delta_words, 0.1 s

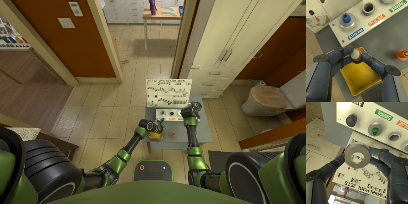R 301 772 447, 8 85 52, -89 30 -35, 48, tips 0 -33 144, 12 33 146, -12 32 146. L 58 876 341, 21 80 56, 78 20 -59, 14, tips 0 15 144, 12 -16 146, -12 -16 146. Base. Camera 1005, 0 84 54, 100 0 0

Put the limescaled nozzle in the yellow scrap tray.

R right 0 close 15t500532489i500474493m500475493 L left 28 down 23 near 30 tipaway 0 close 14t500483493i500514494m500515494 B500500500
